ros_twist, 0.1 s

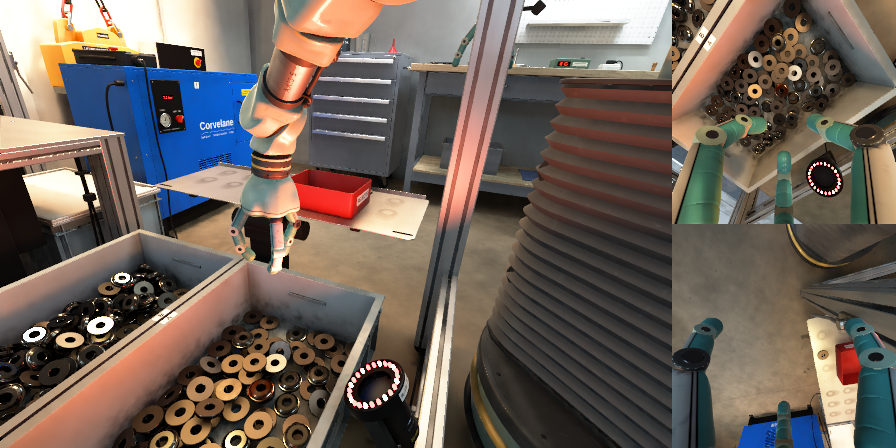R 546 -8 848, 0 0 -100, 0 100 0, 142, tips 0 -82 147, 71 41 147, -71 41 147. L 314 637 501, 4 6 -100, 52 -85 -3, 50, tips 0 38 146, 27 -15 145, -26 -15 145. Camera -166 730 784, 83 -38 -41, -39 -92 5

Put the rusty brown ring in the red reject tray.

right_twist: {linear: {x: 0.005, y: -0.033, z: 0.000}, angular: {x: 0.00, y: 0.00, z: 0.00}}
right_gripper: {position: 0.142}
right_thumb: {thumb_x: 0.000, thumb_y: 0.000, thumb_z: 0.000}
right_index: {index_x: 0.000, index_y: 0.000, index_z: 0.000}
right_middle: {middle_x: 0.000, middle_y: 0.000, middle_z: 0.000}
left_twist: {linear: {x: 0.000, y: 0.045, z: -0.217}, angular: {x: 0.03, y: -0.06, z: 0.28}}
left_gripper: {position: 0.063}
left_thumb: {thumb_x: 0.000, thumb_y: 0.000, thumb_z: 0.000}
left_index: {index_x: 0.000, index_y: 0.000, index_z: 0.000}
left_middle: {middle_x: 0.000, middle_y: 0.000, middle_z: 0.000}
